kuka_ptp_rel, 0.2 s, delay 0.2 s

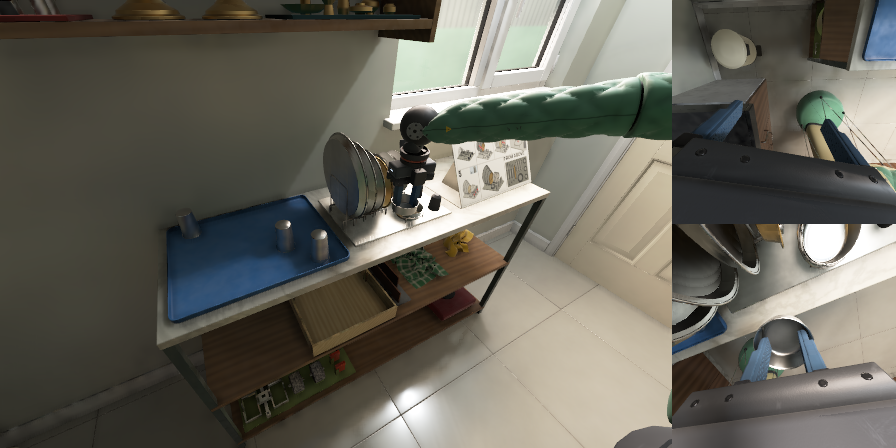R joints 119 57 -124 113 -79 76 44, 709 -332 162, 0 0 -100, 10 -100 0, 38. L joints 93 97 -69 132 -74 107 -143, 444 529 310, 0 0 -100, 0 -100 0, 110. Torso joints 640. Base. Camera 143 -17 572, 77 -17 -62, -21 -98 0

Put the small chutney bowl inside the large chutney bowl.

R: PTP_REL {A1 -3.54, A2 -0.53, A3 1.89, A4 -5.54, A5 -0.77, A6 0.00, A7 2.46}
R: GRIP(41.3)
L: PTP_REL {A1 0.02, A2 -0.04, A3 0.03, A4 -0.02, A5 0.03, A6 0.05, A7 0.02}
